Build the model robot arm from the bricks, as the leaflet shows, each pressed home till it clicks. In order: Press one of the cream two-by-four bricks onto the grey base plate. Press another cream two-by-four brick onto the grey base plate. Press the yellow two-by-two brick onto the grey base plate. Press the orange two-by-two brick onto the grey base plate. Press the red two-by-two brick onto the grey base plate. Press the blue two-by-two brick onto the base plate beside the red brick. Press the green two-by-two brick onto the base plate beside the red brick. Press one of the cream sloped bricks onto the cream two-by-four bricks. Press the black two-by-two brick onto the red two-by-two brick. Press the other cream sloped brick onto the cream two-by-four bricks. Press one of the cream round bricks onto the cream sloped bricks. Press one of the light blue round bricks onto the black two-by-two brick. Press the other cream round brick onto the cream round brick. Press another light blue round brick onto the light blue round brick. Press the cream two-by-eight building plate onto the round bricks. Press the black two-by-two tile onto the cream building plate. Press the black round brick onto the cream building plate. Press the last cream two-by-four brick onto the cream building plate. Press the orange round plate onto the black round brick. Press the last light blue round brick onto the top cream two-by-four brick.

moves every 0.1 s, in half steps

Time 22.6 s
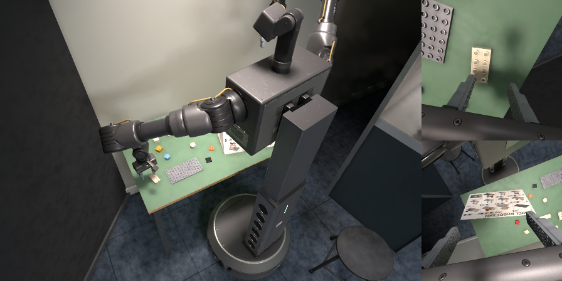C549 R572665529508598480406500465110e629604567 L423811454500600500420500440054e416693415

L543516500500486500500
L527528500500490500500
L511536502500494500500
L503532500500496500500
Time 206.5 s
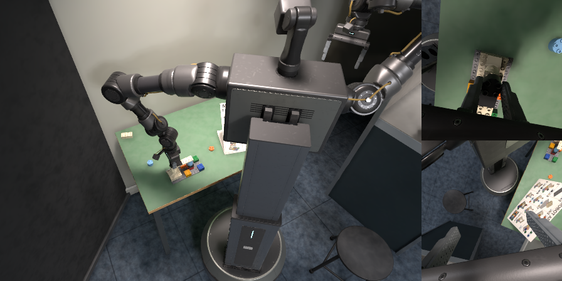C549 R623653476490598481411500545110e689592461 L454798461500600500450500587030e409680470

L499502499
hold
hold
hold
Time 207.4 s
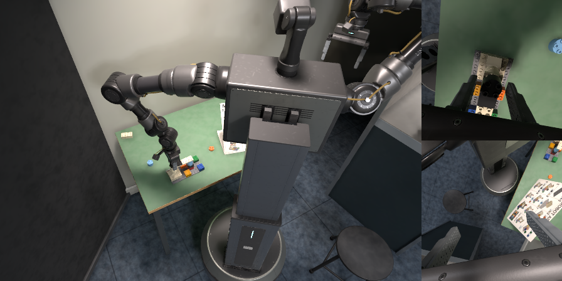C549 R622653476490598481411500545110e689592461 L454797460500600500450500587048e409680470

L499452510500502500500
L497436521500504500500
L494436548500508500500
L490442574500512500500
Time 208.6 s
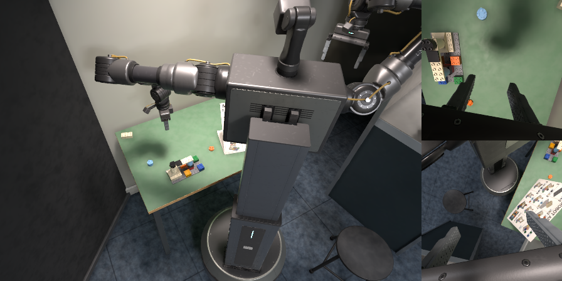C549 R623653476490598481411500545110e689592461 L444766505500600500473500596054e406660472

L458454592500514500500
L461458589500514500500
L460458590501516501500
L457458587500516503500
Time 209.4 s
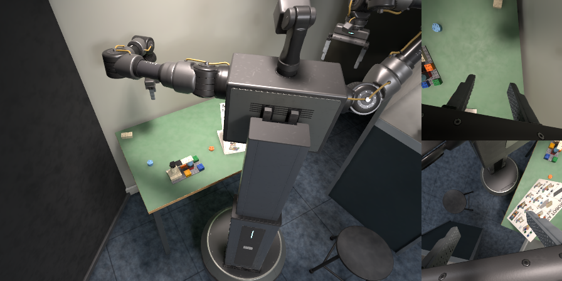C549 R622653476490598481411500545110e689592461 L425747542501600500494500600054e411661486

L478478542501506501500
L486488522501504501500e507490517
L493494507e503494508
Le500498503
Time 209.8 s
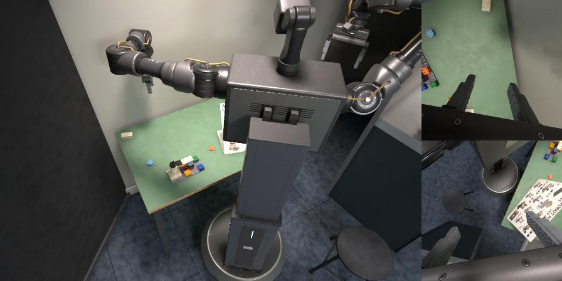C549 R622653476490598481411500545110e689592461 L422744548500600500498500600054e413661491

hold
hold
L500500500 B500500501
B500500510
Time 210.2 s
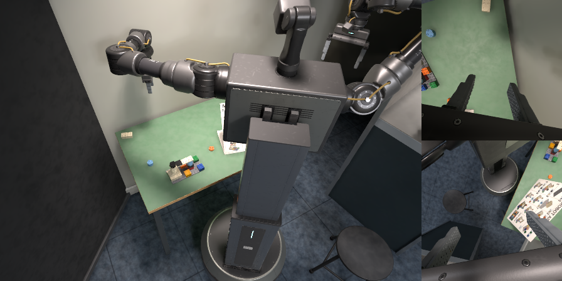C549 R622653476490598481411500545110e689592461 L422744548500600500498500600054e413660490

B500500527
L497500497 B500500545
R494498500 L493502496 B500500557
B500500560
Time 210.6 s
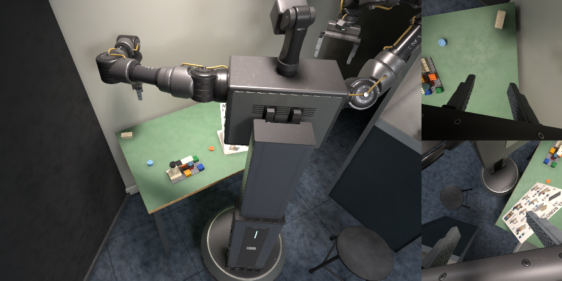C549 R618653482492598480407500537110e684592476 L411744534500600500488500599054e405660473

B500500558
B500500549
B500500532
L506496503 B500500514
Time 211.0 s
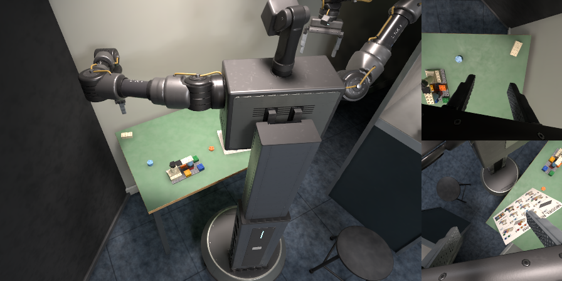C549 R605653491496598479402500521110e674592494 L393744509500600500472500596054e399660450

R507502501 L506498505
hold
L501500501
hold
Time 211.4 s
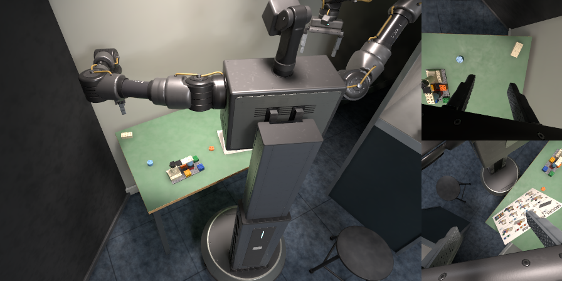C549 R606653491496598479402500520110e674592494 L393744507500600500471500596054e399661450

hold
hold
R501500499
hold
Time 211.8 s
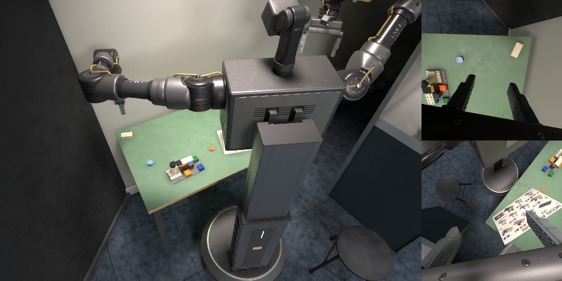C549 R605653491496598479402500520110e674592494 L393744507500600500471500596054e399661450

hold
hold
R499502499 L500502500
R500508500e500508500 L500508500e500508500
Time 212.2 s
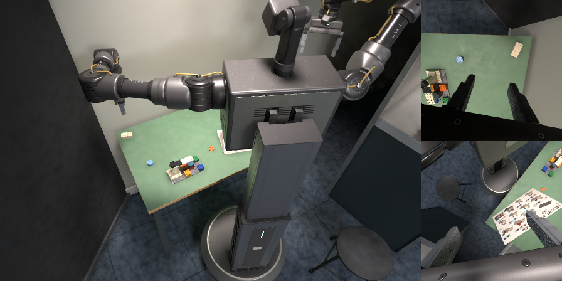C549 R605653491496598479402500520110e674592494 L393744507500600500471500596054e399661450

R500518500e500518500 L500518500e500518500
R501528501e500528500 L500528500e500528500
R501534501e500536500 L500534500e500536500
R500542500e500542500 L500542500e500542500
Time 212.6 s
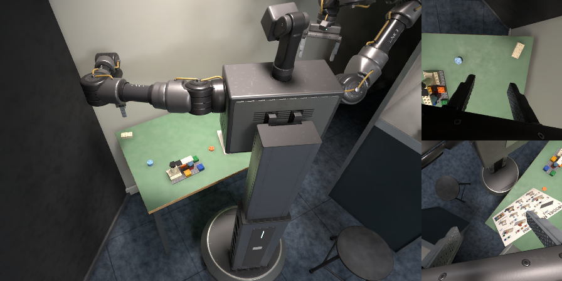C549 R606659491496598479402500520110e674597494 L393750507500600500471500596054e399666450

R499552499e500548503 L500552500e500546500
R500554500e502548504 L500552500e500548500
R501546499e501544501 L500546500e500544500
R501540499e500542500 L501540499e500540500
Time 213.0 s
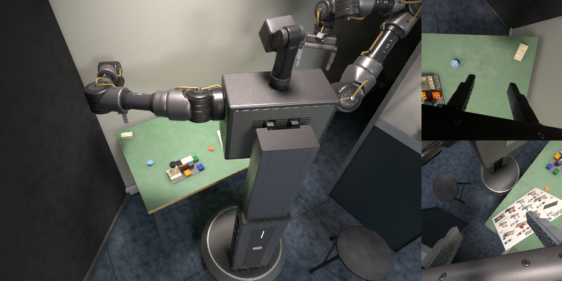C549 R605670491496598479402500520110e674607495 L393761507500600500471500596054e399676450

R501540499e500542500 L500538500e500540500
R500542500e500544500 L500542500e500544500
R500544500e500544500 L500544500e500546500
R500542500e500542500 L500542500e500544500
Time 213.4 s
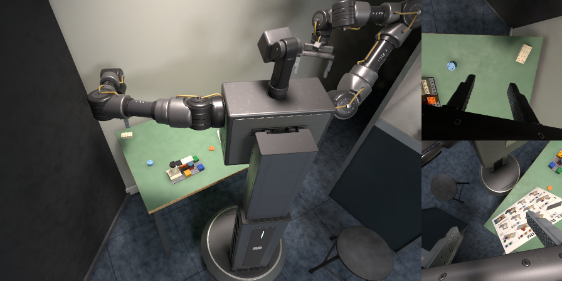C549 R605679491496598479402500520110e674617495 L393769507500600500471500596054e399685450

R500542500e500542500 L500542500e500540500
R500544500e500544500 L501544499e500542500
R501542499e500544500 L501542499e500544500
R500542500e500542500 L500542500e500542500
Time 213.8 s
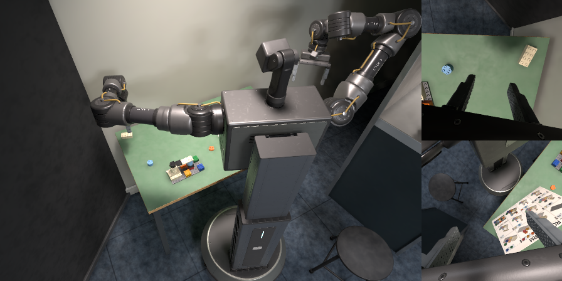C549 R605687491496598479402500520110e674626495 L393778507500600500471500596054e399694450

R500540500e500540500 L500540500e500542500
R500538500e500540497 L500538500e500540500
R500542500e500542500 L500542500e500542500
R501542499e500542500 L500540500e500542500
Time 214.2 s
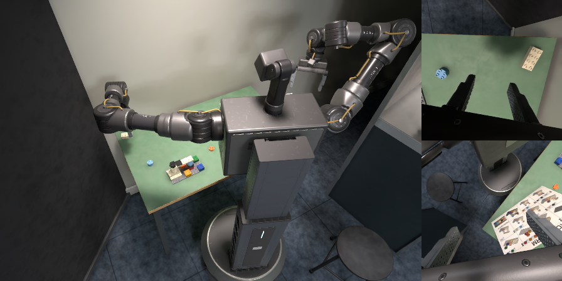C549 R605697491496598479402500520110e674635495 L393787507500600500471500596054e399703450

R501540501e500540500 L500540500e500542500
R501542501e500542500 L500542500e500540500
R500544500e500544500 L501544499e500542500
R500542500e500544500 L500542500e500544500
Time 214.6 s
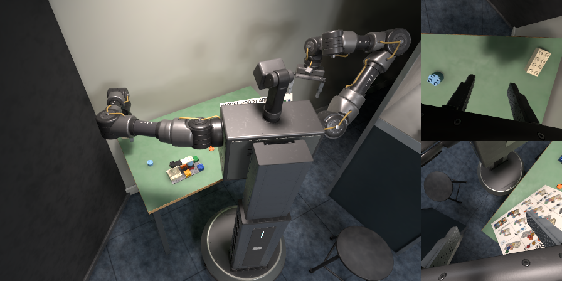C549 R605706491496598479402500520110e674644495 L393797507500600500471500596054e399712450

R500542500e500542500 L500542500e500544500
R501542499e500542500 L500542500e500542500
R501538499e500540497 L500536500e500540500
R500528500e498534493 L500528500e499538499
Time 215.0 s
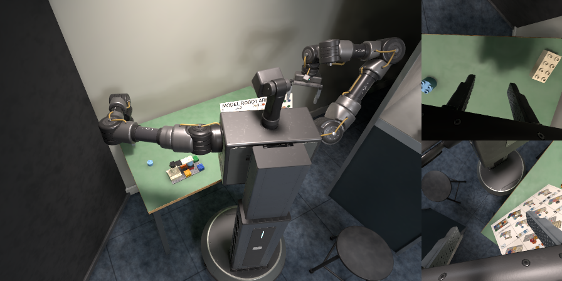C549 R605714491496598479402500520110e674652495 L393805507500600500471500596054e399721450

R500520500e497526495 L501520499e499528499
R500512500 L500512500e500514500
L500504500
hold
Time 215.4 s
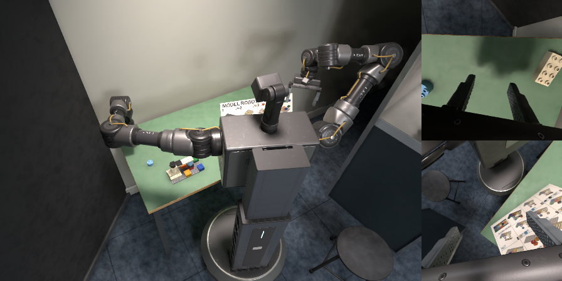C549 R605717491496598479402500520110e674656494 L393808507500600500471500596054e399725450

hold
hold
L495500509500502500500
L487500521
R500500500 L474500541500506500500e511496548
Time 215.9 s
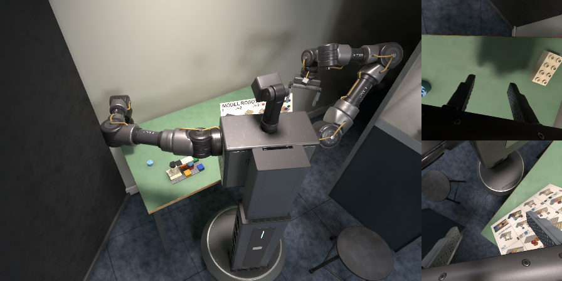C549 R605717491496598479402500520110e674656494 L392808509500600500472500596054e400725452

L461500559500510500500e518488573
L453498573500512500500e532484590
L452498575500514500500e543482605
L456504568500512503500e549488608
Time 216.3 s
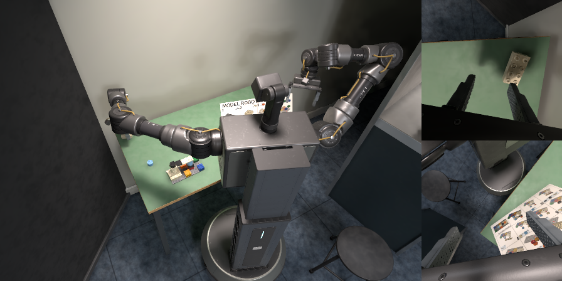C549 R605717491496598479402500520110e674656494 L384808521501600500479500598054e406722470

L462510555500510503500e557504599
L476514533
L490516515
L495512503
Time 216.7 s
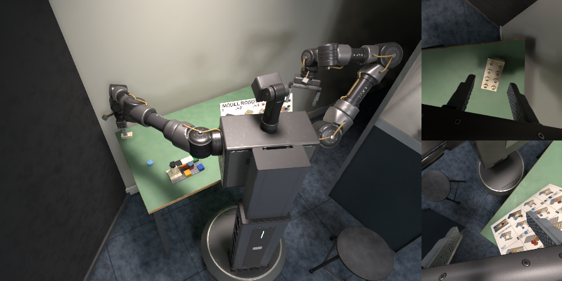C549 R606717491496598479402500520110e674656494 L377810531500600500485500599054e415724486

hold
hold
hold
L500508500
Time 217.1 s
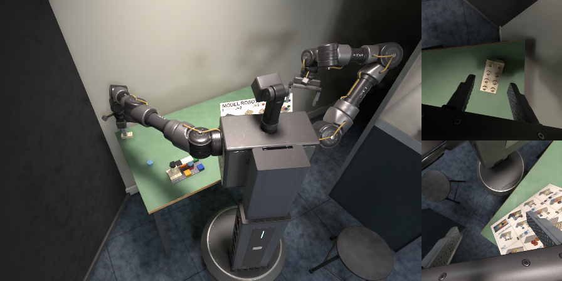C549 R605717491496598479402500520110e674656494 L377811531500600500485500599054e415724486

L501518499
L501532499500502500500
L500538500
L500532500
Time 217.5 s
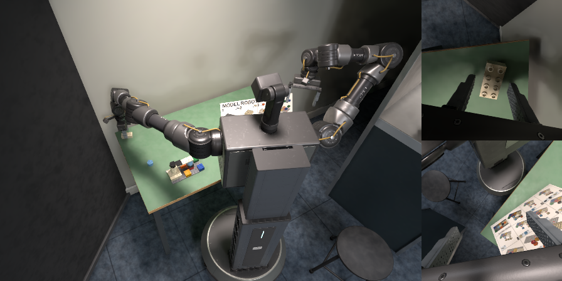C549 R605717491496598479402500520110e674656494 L377816531500600500485500599054e417728488

L500520500
L500510500
hold
hold
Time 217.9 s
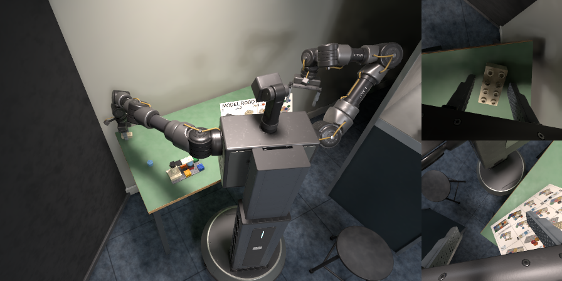C549 R605717491496598479402500520110e674656494 L377820531500600500486500599054e418730488

L500498500500500500460
L500498500500500500460
L501500499500500500460
L501500499500500500460
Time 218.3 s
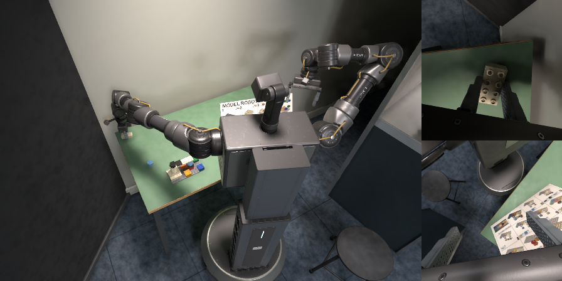C549 R605717491496598479402500520110e674656494 L377820531500600500486500599031e417730488

L500500500500500500469
hold
hold
hold
L500492500
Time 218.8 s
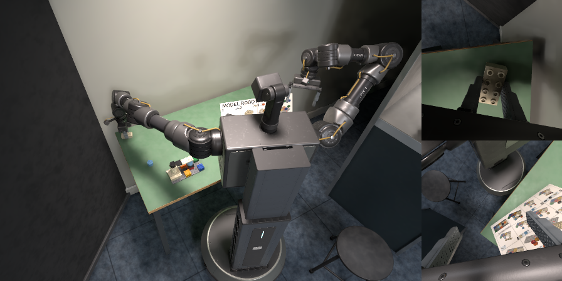C549 R605717491496598479402500520110e674656494 L377820531500600500486500599030e417730488

L501480499
L503462497
L512448495500498500500
L532450491500496500500
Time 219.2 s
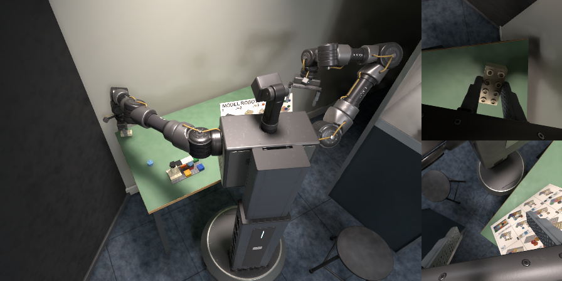C549 R605717491496598479402500520110e674656494 L378813530500600500485500599030e414725484

L550458489500494500500e461462441
L556472485500492500500e469468448
L552484484e477478463
L538492488500496497500e486484477
